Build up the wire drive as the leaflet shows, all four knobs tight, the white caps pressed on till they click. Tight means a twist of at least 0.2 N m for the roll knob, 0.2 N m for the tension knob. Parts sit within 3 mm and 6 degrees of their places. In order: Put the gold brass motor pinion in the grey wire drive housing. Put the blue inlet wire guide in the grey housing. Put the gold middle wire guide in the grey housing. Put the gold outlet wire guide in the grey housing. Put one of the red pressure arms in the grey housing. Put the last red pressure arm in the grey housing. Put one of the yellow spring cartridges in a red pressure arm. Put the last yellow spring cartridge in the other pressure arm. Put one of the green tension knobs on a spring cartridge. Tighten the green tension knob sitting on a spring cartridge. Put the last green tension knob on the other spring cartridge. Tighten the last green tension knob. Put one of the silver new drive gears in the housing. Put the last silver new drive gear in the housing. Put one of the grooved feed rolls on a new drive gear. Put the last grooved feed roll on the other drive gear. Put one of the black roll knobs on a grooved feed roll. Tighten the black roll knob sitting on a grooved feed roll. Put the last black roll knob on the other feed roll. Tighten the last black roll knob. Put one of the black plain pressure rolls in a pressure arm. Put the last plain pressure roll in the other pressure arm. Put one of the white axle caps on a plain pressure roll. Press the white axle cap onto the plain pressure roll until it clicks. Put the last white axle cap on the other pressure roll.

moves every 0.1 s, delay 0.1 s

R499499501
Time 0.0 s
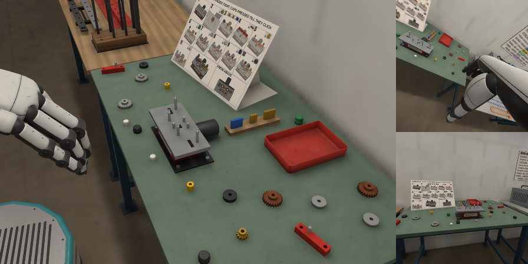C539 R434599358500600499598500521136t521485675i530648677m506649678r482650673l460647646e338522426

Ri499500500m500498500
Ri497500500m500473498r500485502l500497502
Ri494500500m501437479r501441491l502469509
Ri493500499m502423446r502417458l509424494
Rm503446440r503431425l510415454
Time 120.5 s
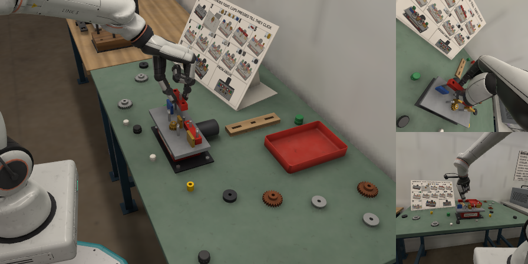C539 R489652480513595473593497536004t522548676i523583678m509564589r486561580l469559572e392554402

R499498501496501497500
R500498499
R500499499499500500500
hold
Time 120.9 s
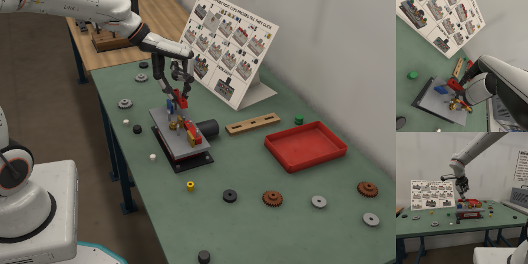C539 R489651480517593467594495534004t522548676i523583678m509564589r486561580l469559572e393554405

hold
hold
R500499498502499502500
R500499497504498503500
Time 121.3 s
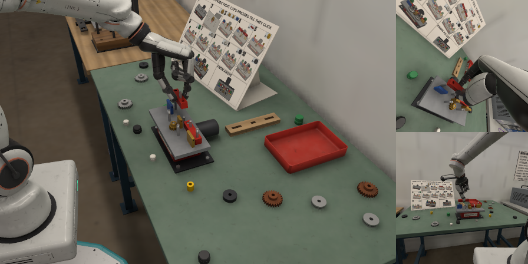C539 R489651480516593466594496534004t522548676i523583678m509564589r486561580l469559572e393554405

R501499497505498503500
R501499497504498503500
R500499498503499502500
hold
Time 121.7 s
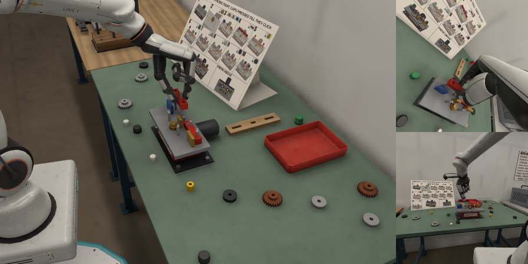C539 R489651480513595472593498536004t522548676i523583678m509564589r486561580l469559572e392554403

hold
hold
R500500500
hold
R500501500
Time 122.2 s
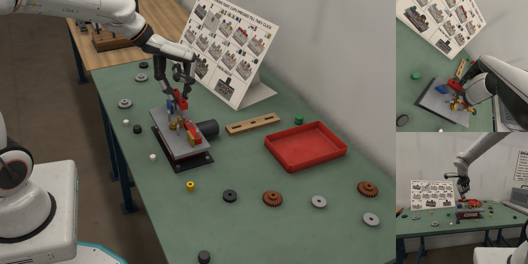C539 R489652480512596473593498537004t522548676i523583678m509564589r486561580l469559572e392554402

R500501499
R500501499
R500501499
R499501499
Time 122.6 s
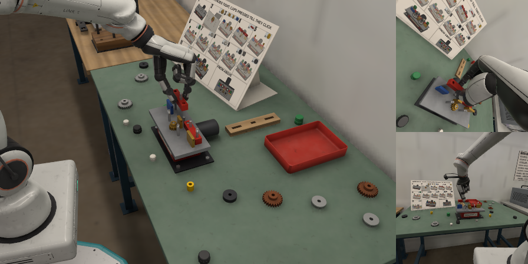C539 R489652480512596473593498537004t522548676i523583678m509564589r486561580l469559572e392554403

R499501499
hold
R500500499
hold
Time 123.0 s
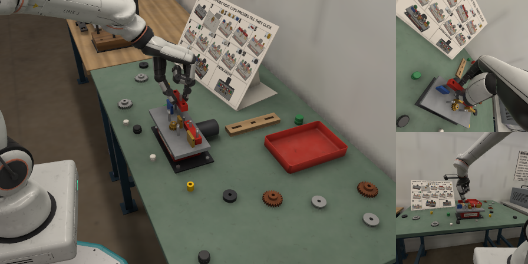C539 R489653480513596473593498537004t522548676i523583678m509564589r486561580l469559572e392554403

hold
R500500499
R500501499
R500503499
R500504499
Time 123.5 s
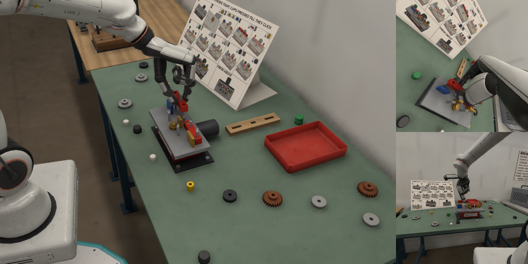C539 R489654480512596473593498537004t522548676i523583678m509564589r486561580l469559572e392554403

R499505499
R499506499
R500506499
R500507500
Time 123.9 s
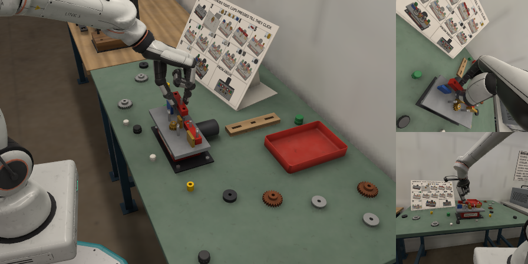C539 R489656480512596473593498536004t521548676i523583678m509564589r486561580l469559572e393554404

R499508500
R499510499t506522493
R499510499
R500509499
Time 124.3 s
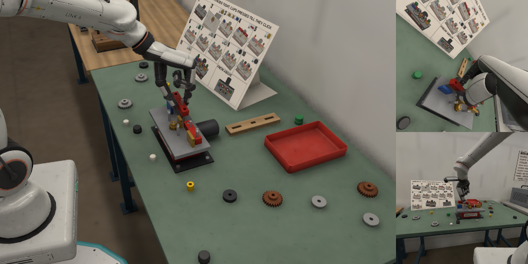C539 R489657480513596473593498537004t520548676i523583678m509564589r486561580l469559572e393554404

hold
hold
R499506498499500500500
R499504498
R499502499498500500500
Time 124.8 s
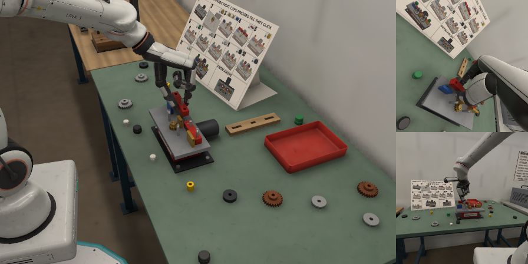C539 R489657480513595473593498537004t520548676i523583678m509564589r486561580l469559572e393554404

R500500499497500499500
R500498499497500499500
R499496499497500499500
R500495499498500499500
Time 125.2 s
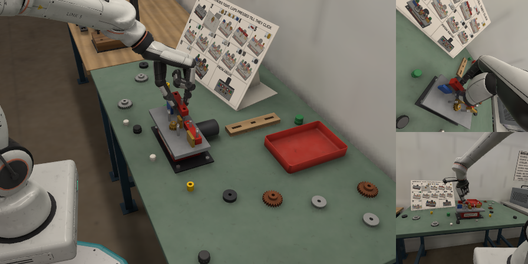C539 R489657480514594470593498537004t522548676i523582678m509564589r486561580l469559572e394554405

R500495499498500499500
hold
hold
hold
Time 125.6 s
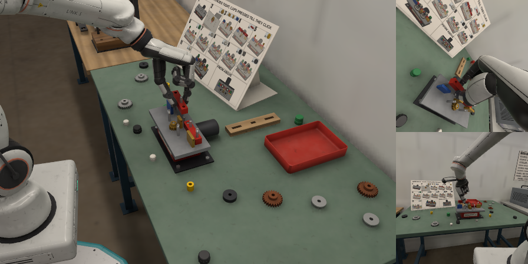C539 R489655480515593467593498537005t522547676i523582678m509564589r486561580l469559572e394554405

hold
R500499500497500499500
R500498501494499497500
R499498502493498496500
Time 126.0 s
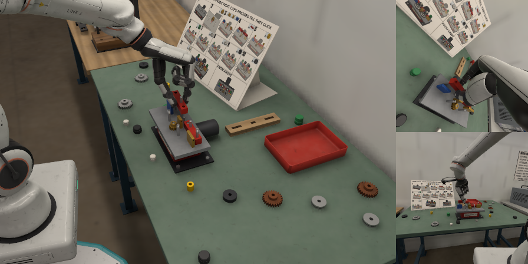C539 R489655480516592464593498538005t522547676i523582678m509564589r486561580l469559572e394554406

R499498502494498496500
R499500501496499497500
R499501500
R500502499
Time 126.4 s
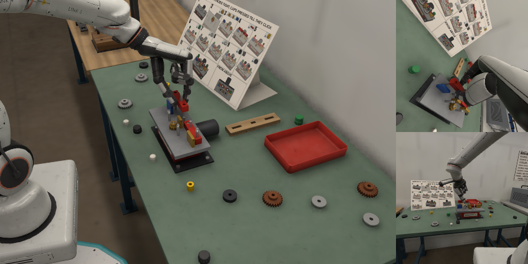C539 R489655481522588458592497540005t522547676i523582678m509564589r486561580l469559572e396555409

R501502499
hold
R500501499
hold
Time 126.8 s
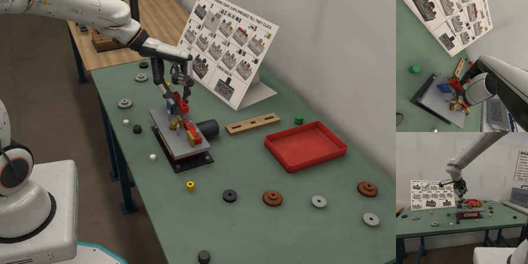C539 R489656481522588458592497540005t522547676i523582678m509564589r486561580l469559572e396555409

hold
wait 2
R500499498
hold
R499500498
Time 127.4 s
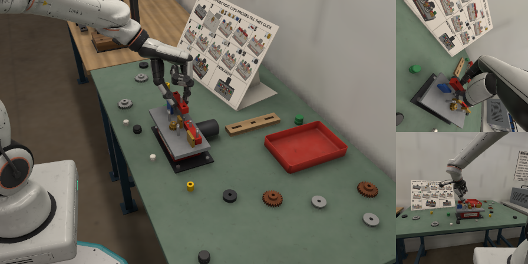C539 R489656480522588458592497540005t522547676i523582678m509564589r486561580l469559572e396555409

hold
R500500498
hold
R500500499
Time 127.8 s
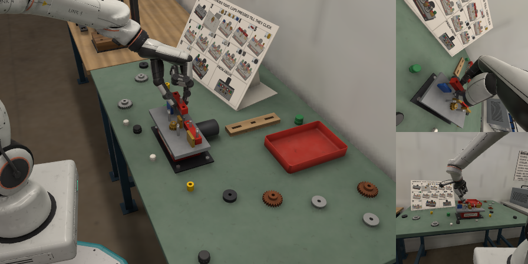C539 R489656480522588458592497540005t523547676i523582678m509564589r486561580l469559572e396555409

hold
hold
R500500498
hold
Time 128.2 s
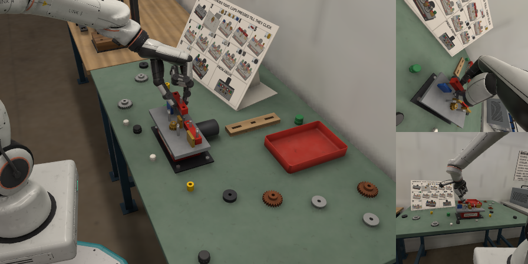C539 R489656480522588458592497540005t523547676i523582678m509564589r486561580l469559572e396555409

hold
hold
R500500499497500499500
R500500499496500498500
R501500499497500498500
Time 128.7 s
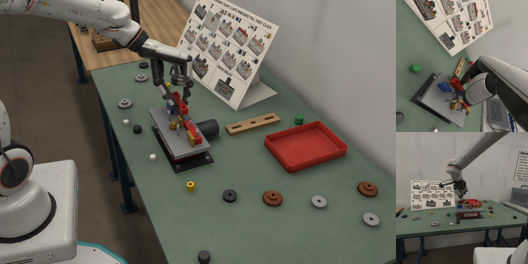C539 R489656480522587456592497540005t523547676i523582678m509564589r486561580l469559572e396555410

hold
hold
hold
R501501499
hold
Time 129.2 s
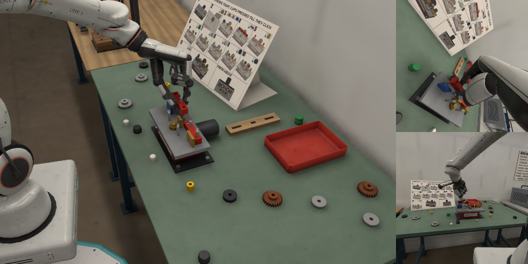C539 R489656480523586454592496540005t523547676i523582678m509564589r486561580l469559572e396555411

R500500499
hold
R500500500
hold
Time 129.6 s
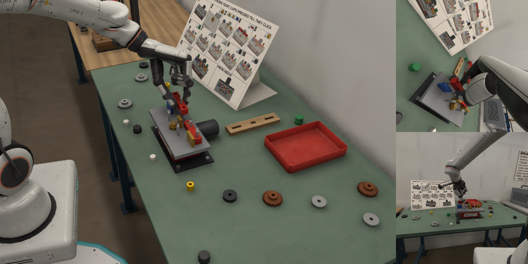C539 R489656480523586454592496540005t523547676i523582678m509564589r486561580l469559572e397555411

R499500500
R499500500
R499501500
hold
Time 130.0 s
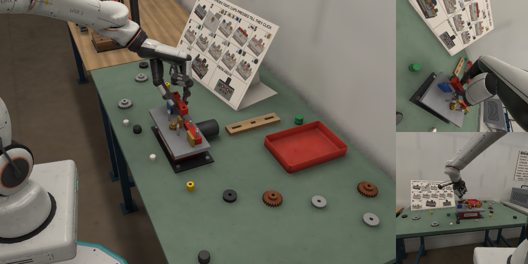C539 R489656480523586454592496540005t523547676i523582678m509564589r486561580l469559572e397555411

R500500500
hold
hold
R500500499
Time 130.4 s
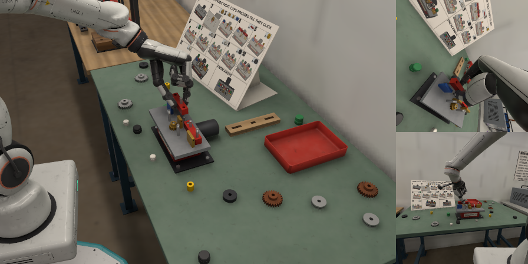C539 R489657481523586454592496540005t523547676i523582678m509564589r486561580l469559572e397555411

R500501499
R500502499
R500502500
R500501500
